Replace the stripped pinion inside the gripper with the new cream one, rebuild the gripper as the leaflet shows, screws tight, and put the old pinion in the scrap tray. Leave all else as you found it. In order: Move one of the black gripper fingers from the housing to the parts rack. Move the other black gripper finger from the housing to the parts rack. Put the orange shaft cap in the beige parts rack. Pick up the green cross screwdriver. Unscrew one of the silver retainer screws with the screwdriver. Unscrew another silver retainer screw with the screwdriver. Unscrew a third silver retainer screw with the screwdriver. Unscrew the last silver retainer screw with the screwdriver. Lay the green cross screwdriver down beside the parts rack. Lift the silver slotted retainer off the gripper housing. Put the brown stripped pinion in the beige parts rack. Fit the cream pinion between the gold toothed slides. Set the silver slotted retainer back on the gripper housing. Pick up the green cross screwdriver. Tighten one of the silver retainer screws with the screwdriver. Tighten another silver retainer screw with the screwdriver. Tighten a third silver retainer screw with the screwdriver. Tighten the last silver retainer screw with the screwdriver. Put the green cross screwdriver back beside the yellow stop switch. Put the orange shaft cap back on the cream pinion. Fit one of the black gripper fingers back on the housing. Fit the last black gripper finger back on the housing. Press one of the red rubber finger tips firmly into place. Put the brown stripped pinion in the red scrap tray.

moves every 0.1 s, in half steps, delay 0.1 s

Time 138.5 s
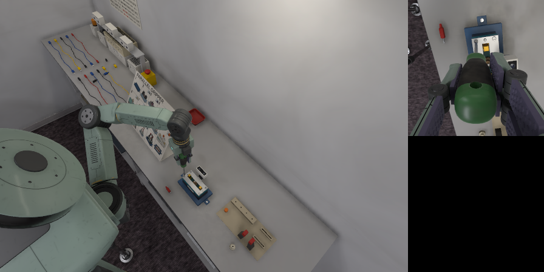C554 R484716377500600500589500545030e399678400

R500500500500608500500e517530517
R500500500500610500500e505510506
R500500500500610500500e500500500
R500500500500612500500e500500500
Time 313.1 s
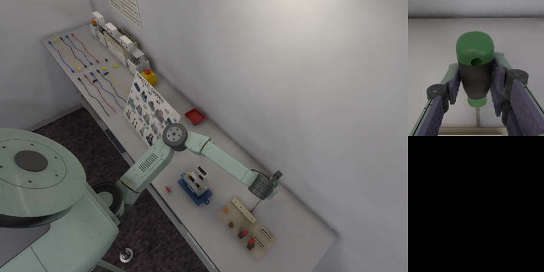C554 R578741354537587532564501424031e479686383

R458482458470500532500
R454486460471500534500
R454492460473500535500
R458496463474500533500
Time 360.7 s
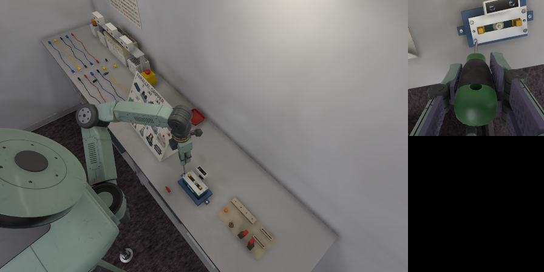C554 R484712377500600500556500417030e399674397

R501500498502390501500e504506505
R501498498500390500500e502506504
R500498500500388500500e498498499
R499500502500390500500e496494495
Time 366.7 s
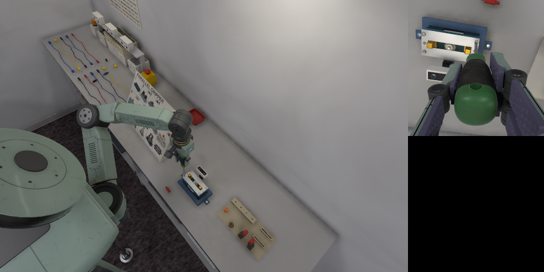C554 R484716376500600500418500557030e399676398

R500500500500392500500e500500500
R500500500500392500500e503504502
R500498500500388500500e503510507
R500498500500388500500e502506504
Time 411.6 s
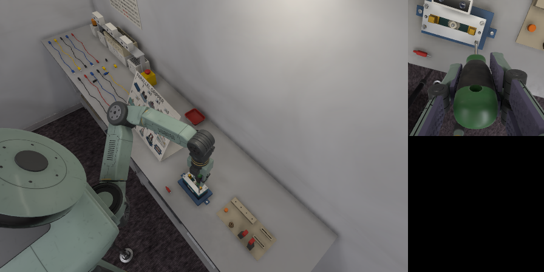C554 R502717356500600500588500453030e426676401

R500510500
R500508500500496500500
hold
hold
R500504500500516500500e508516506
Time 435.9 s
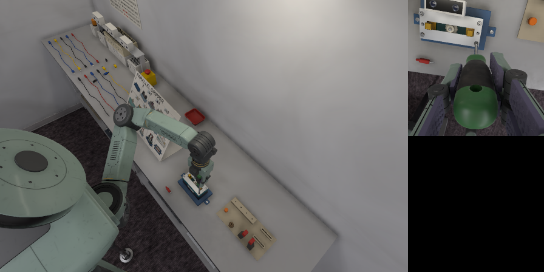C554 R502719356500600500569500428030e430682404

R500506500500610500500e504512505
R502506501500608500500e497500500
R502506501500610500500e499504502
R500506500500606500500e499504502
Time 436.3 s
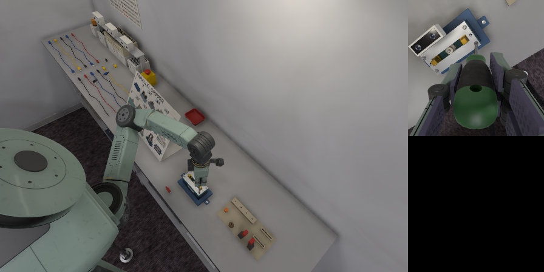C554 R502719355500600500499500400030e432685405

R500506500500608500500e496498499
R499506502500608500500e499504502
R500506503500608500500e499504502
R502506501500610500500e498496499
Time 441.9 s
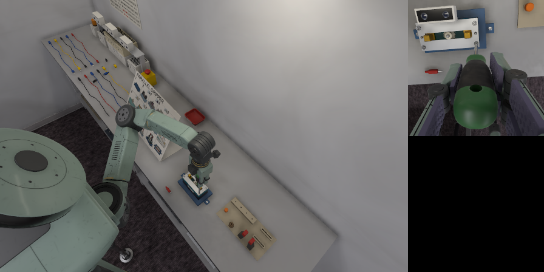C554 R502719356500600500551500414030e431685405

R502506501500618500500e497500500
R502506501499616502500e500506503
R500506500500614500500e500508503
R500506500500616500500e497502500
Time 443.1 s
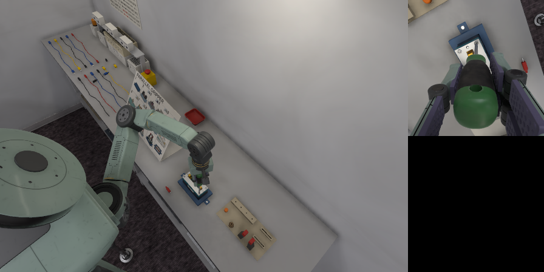C554 R502719355500600500403500476030e432686405

R502506501500508500500
R502506501502538501500e502502501
R500506500502570501500e500498500
R499506502500588500500e494494498
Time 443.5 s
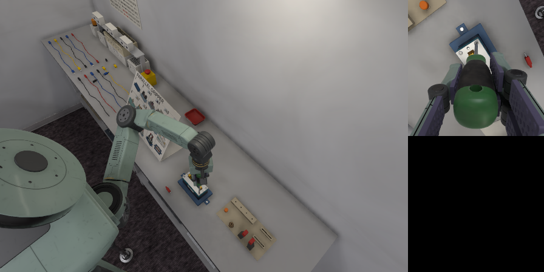C554 R502719355500600500400500493030e432686405

R499506502500588500500e499504502
R502506501500558500500
hold
hold
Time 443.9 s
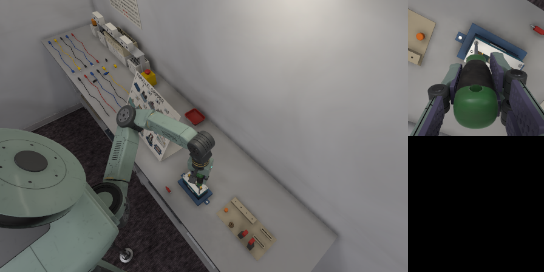C554 R502719356500600499408500540030e432686405

R500506500501504498500
hold
R500506500500502500500
R502506501500494500500
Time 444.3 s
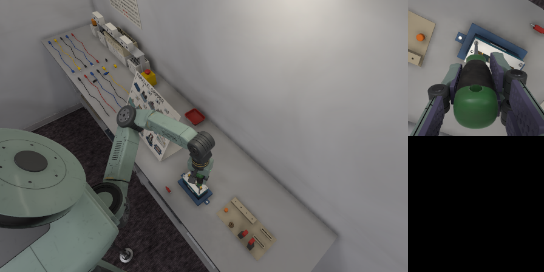C554 R502719355500600500408500540030e432686405

R502504501500486500500
R499494502500486500500
R500484500
R500484500
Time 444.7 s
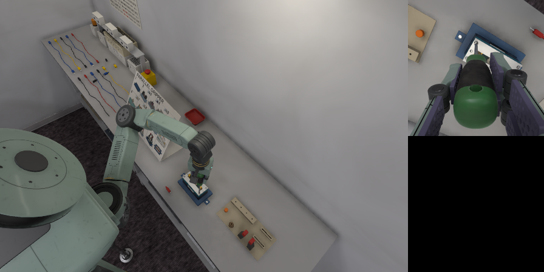C554 R502718356500600500406500533030e431685405

R500492500
hold
hold
hold
R500486500
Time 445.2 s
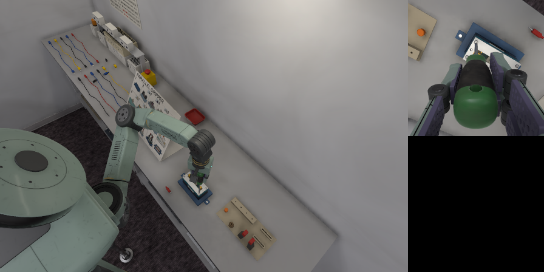C554 R502717356500600500406500533030e431684404

R500472503
R495472511500496500500
R490482525500490500500
R481492548500482500500
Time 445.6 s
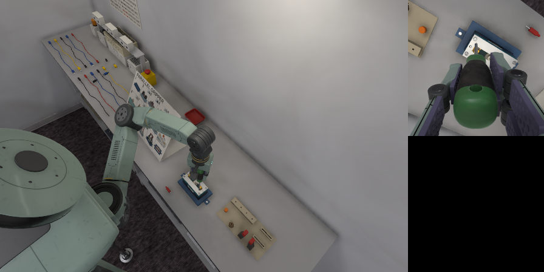C554 R501712357500600500405500531030e431682404

R473496566500476500500
R466498583500470500500e429504504
R464500589502466501500e414482490
R468500580502470501500e427478485
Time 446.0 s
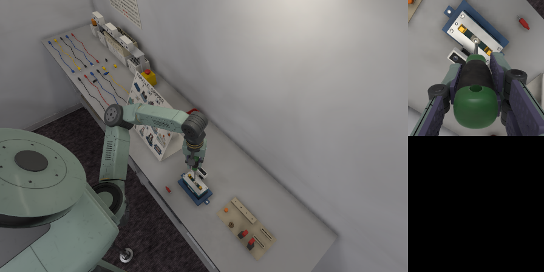C554 R496712372500600499401500513030e420684405

R476502559503478500500e453492491
R486508537503486500500e474504499
R494512515500494500500e490506500
hold
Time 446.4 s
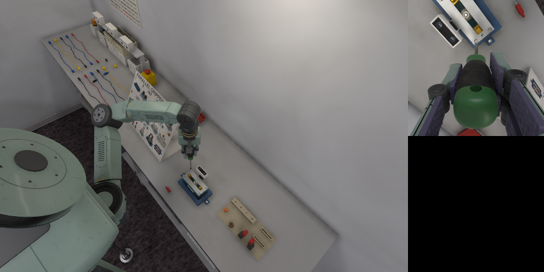C554 R491713383500600500400500498030e409682403

R500502500500500500500
hold
hold
R500500500500454500500
R500500500500408500500
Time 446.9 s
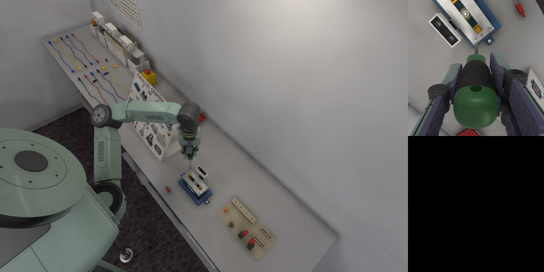C554 R491714383500600500400500498030e408682403

R500498500500386500500e483458476
R500498500500388500500e491480489
R500500500500388500500e497494498
R500500500500388500500e499502502
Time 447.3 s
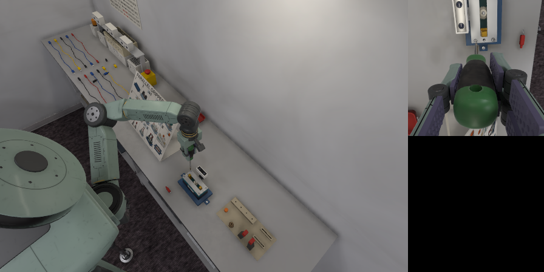C554 R491713383500600500427500432030e405675399

R500500500500384500500e498496496
R500500500500384500500e496494495
R500500500500384500500e498498499
R500500500501386498500e500504503
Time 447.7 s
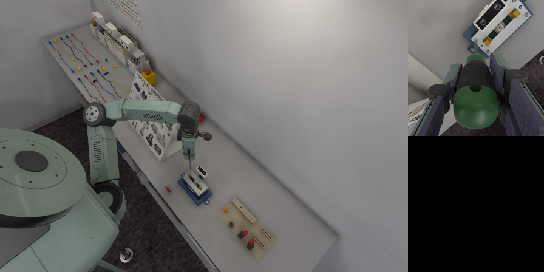C554 R491714383500600500499500400030e405674399

R500500500500388500500e500500500
R500498500500386500500e501498498
R500498500500384500500e502502501
R500500500500386500500e500504503
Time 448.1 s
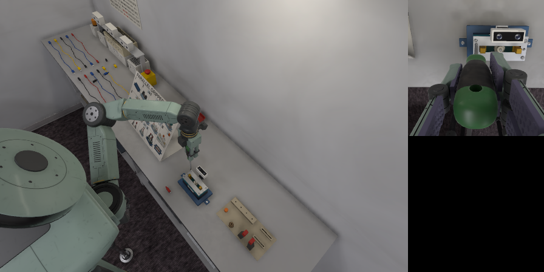C554 R491714383500600500573500432030e405674399

R500500500500384500500e502500501
R500500500500384500500e501498498
R500500500500386500500e502502501
R500500500500386500500e498494496
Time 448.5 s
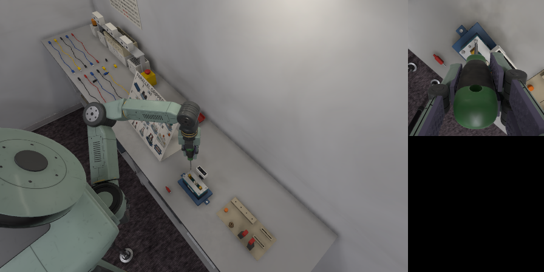C554 R491714383500600500600500507030e405675399

R500498500500386500500e497490493
R498498499500392500500
R500500500500430500500e493478485
R500500500500472500500
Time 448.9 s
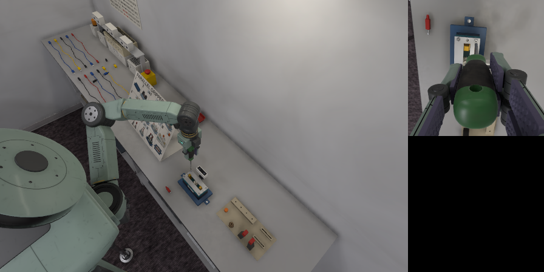C554 R491714383500600500564500577030e404672397

hold
hold
R500510500
R503520500
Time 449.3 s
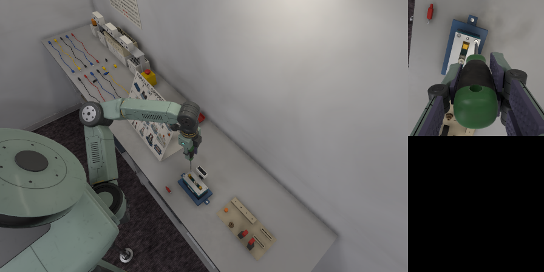C554 R491714383500600500554500584030e404671396

R503524500
R501518498
R498510499
R500504500
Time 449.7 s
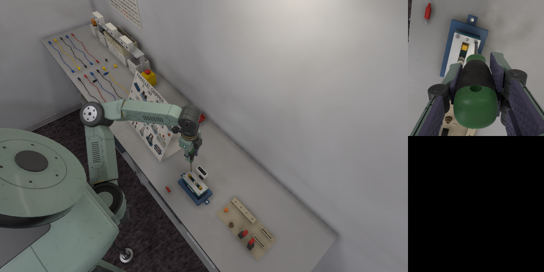C554 R492718383500600500554500584030e404672397

R500502500498500499500
hold
R500502500498502499500
R502504501498514499500
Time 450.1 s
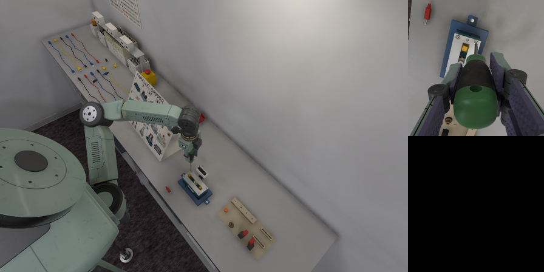C554 R491718383500600500554500584030e403672397

R502504501498534499500
R502506501500566500500
R502506501500594500500e519556533
R502506501498608499500
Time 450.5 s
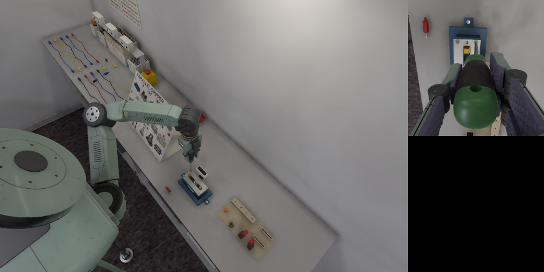C554 R492718383500600500579500561030e405676399

R502506501498612499500
R502506501498610499500e508528513
R500506500498612499500e498508503
R500506500500612497500e496502499
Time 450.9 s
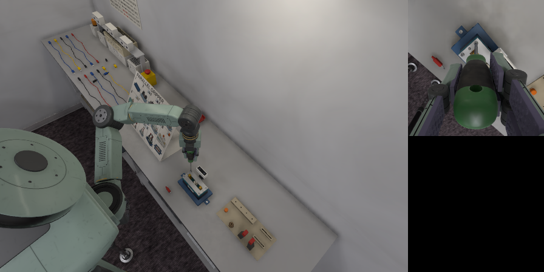C554 R492718383499600500599501487030e409685405

R500504500500612497500e496502499
R502504501498612499500e498500499
R502504501498612499500e500506503
R501504498498612499500e499504502
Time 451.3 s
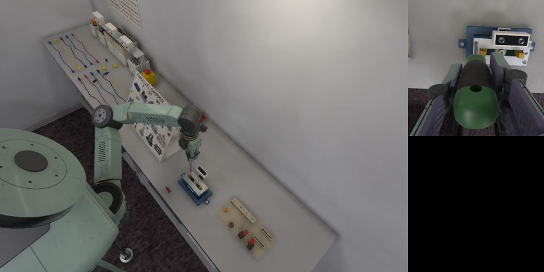C554 R492718383500600500560500420030e408685404

R501504498500612497500e500508503
R500504500498610499500e499506502
R502504501498612499500e495494497
R502504501498614499500e497502500
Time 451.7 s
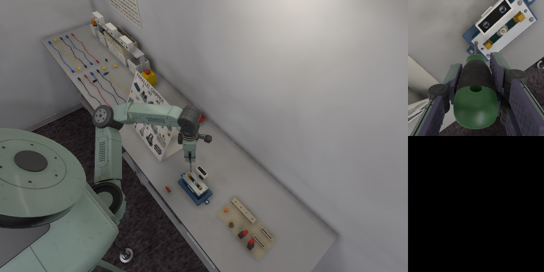C554 R492718383500600500485500401030e409685405

R500504500498610499500e499506502
R500504500500610500500e499504502
R500504500498610499500e500508503
R500504500498612499500e499504502
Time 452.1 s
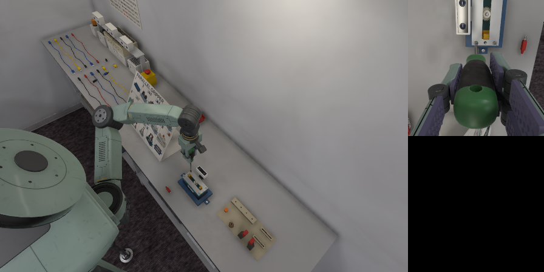C554 R492718383500600500419500442030e408685404

R502504501500610500500e497496498
R500504500501610498500e500502500
R500504500501612498500e496500499
R502504501498614499500e500506503
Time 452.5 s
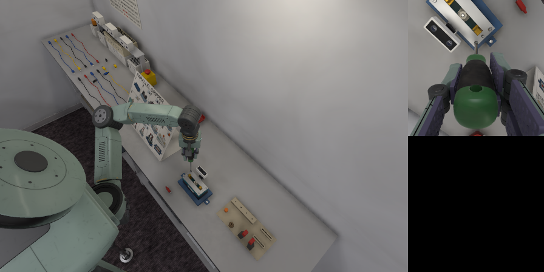C554 R491718383500600500401500516030e408685404

R502504501498614499500e499504502
R502504501501612498500e497502500
R500504500501612498500e500508503
R500504500501612498500e502512504
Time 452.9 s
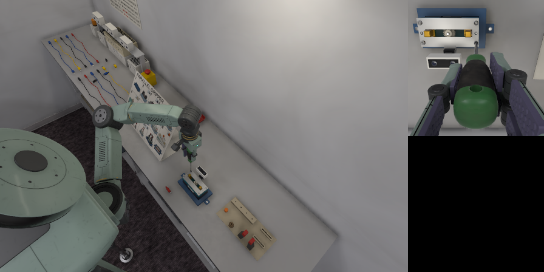C554 R492718383500600500444500583030e409685405

R502502501498602499500e504512505
R500496500498568499500
R500490500500520500500
R498490499501462498500
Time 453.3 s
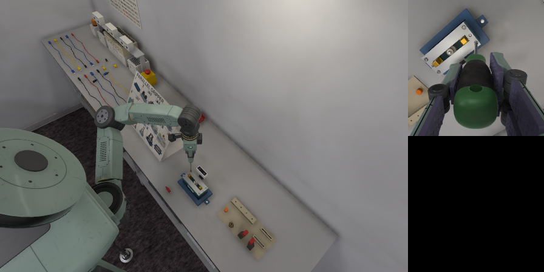C554 R492718383500600500498500600030e409687405

R500494500500416500500e479454478
R500500500500394500500e481458479
R500498500500390500500
R500500500500390500500e487472484
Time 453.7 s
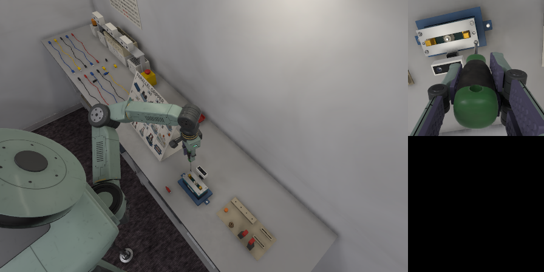C554 R492717383500600500443500582030e407681402

R499498502500392500500e492478487
R500500500500390500500e495494497
R500500500500390500500e499502502
R500500500500388500500e500504503
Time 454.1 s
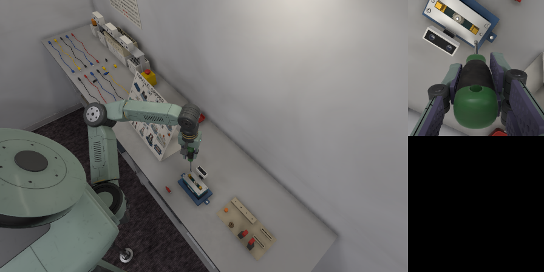C554 R491717383500600500401500517030e405676400

R500500500500392500500e500500500
R500500500500390500500e500500500
R500500500500388500500e498500499
R500498500500392500500e500500500
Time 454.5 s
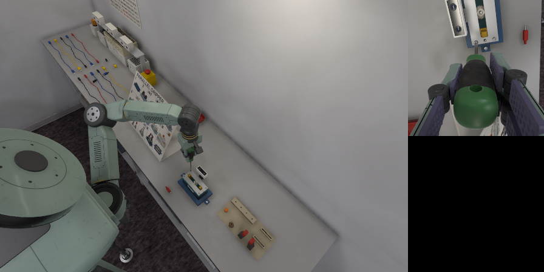C554 R491717383500600500419500442030e405676400

R500500500500390500500e500500500
R500500500500392500500e498498499
R500500500500392500500e500500500
R500498500500390500500e502506504
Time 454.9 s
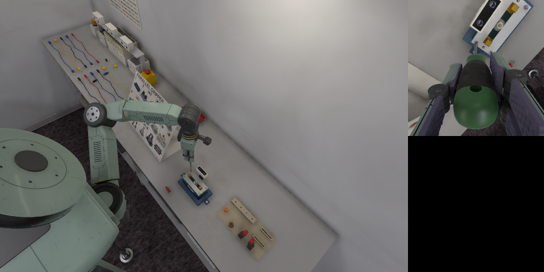C554 R491717383500600500484500401030e405676400

R500500500500390500500e500500500
R500500500500390500500e498494496
R498500499500390500500e503500500
R500500500500388500500e504508505
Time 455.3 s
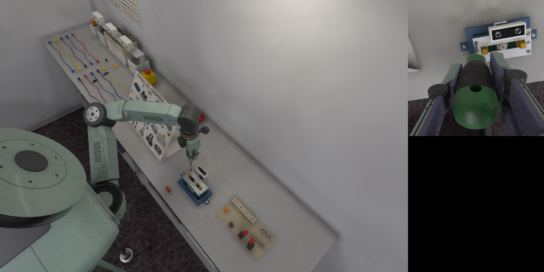C554 R492717383500600500559500419030e405676400

R500500500500388500500e501498498
R500498500499390502500e501496498
R500500500500398500500e502500501
R500506500500436500500e504514508
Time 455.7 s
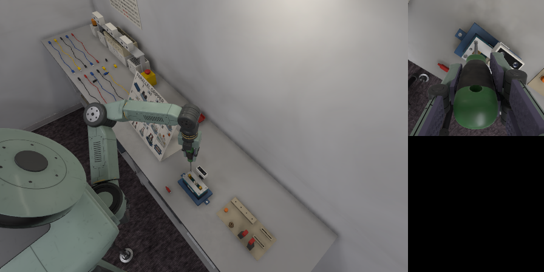C554 R491717383500600500599500486030e405676400

R500510500500476500500e505520511
R500508500e504516508
Re502506504
R500502500500500500500
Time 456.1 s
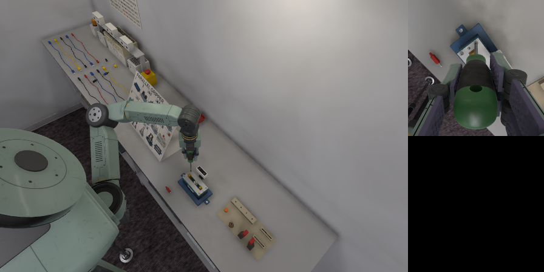C554 R491718383500600500600500505030e406679401

hold
R500502500500502500500
R500504500500516500500
R502504501500534500500
R502506501500566500500
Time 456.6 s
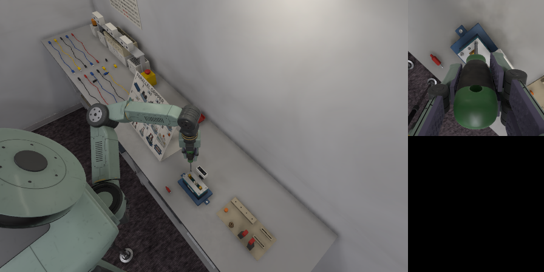C554 R491718383500600500600500498030e406679402

R502506501500592500500
R500506500500604500500e506528512
R500506500498606499500e497504500
R500506500498610499500e496506502
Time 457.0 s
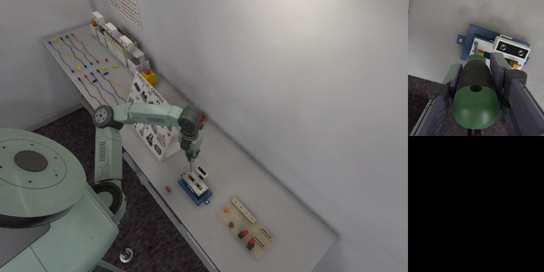C554 R492718383500600500579500439030e409685405

R500506500498608499500e497502500
R502504501500606500500e497496498
R500504500498610499500e497502500
R500504500498608499500e496500499
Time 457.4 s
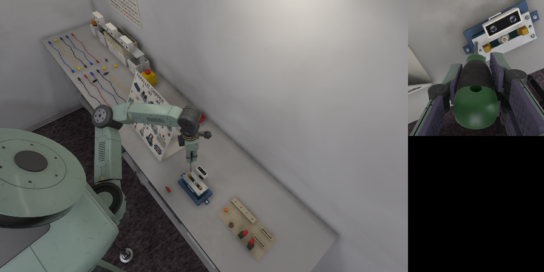C554 R492718383500600500515500401030e408685404

R500504500500610500500e499504502
R500504500500610500500e499504502
R502504501500610500500e497502500
R502504501498608499500e499506502
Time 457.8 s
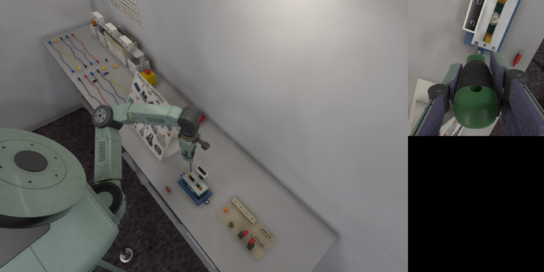C554 R492718383500600500441500420030e408685404

R500504500500608500500e497502500
R500504500500610500500e499504502
R500504500500608500500e496504502
R502504501500606500500e497500500
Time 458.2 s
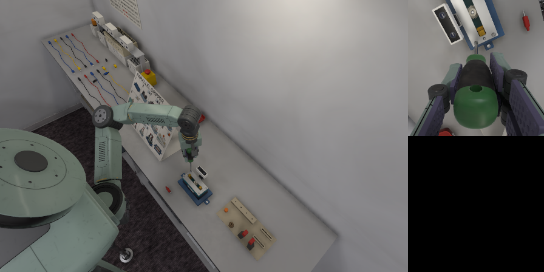C554 R492718383500600500402500483030e408685404

R502504501500610500500e500506503
R500504500500608500500e497502500
R500504500498610499500e497504500
R500504500498608499500e497502500
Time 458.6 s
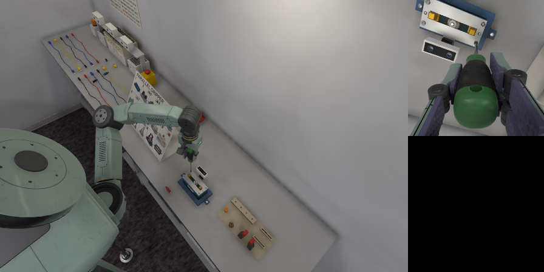C554 R492718383500600500418500557030e409686405

R500504500500608500500e497502500
R500504500500610500500e500506503
R500502500500604500500
R500496500498564499500
